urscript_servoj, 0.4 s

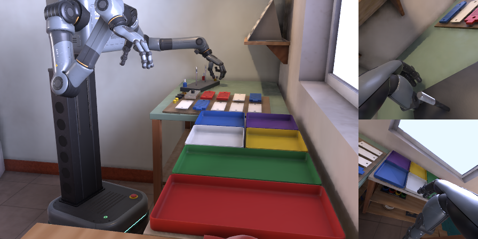R joints 11 18 -3 144 15 -115 20, 454 -250 1040, 0 0 -100, 100 0 0, 96, tips 17 -13 122, 29 106 123, 6 107 125, -18 107 121. L joints -24 52 30 93 67 -58 -17, 387 658 856, 0 0 -100, -99 -13 0, 23, tips 16 -37 120, 26 -76 125, 6 -76 124, -13 -40 66. Torso joints 667. Base. Camera 1199 -1293 1198, -46 84 -28, 88 48 0
servoj([0.1952, 0.3143, -0.0451, 2.5049, 0.2548, -2.0083, 0.3419]) # right
rq_move(0) # right
set_thumb([0.017, -0.013, 0.122]) # right
set_index([0.029, 0.106, 0.123]) # right
set_middle([0.006, 0.107, 0.125]) # right
set_ring([-0.018, 0.107, 0.121]) # right
servoj([-0.4136, 0.9060, 0.5197, 1.6275, 1.1712, -1.0084, -0.2936]) # left
rq_move(194) # left
set_thumb([0.016, -0.037, 0.120]) # left
set_index([0.026, -0.076, 0.125]) # left
set_middle([0.006, -0.076, 0.124]) # left
set_ring([-0.013, -0.040, 0.066]) # left
set_torso([0.667])
set_base([0.000, 0.000, 0.0000])

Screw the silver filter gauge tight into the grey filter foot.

servoj([0.1998, 0.3139, -0.0529, 2.4965, 0.2509, -2.0041, 0.3464]) # right
servoj([-0.4236, 0.9081, 0.5329, 1.6162, 1.1749, -1.0134, -0.3049]) # left
rq_move(129) # left
set_thumb([0.009, -0.011, 0.124]) # left
set_index([0.027, -0.077, 0.125]) # left
set_middle([0.006, -0.077, 0.124]) # left
set_base([0.000, 0.000, 0.0061])
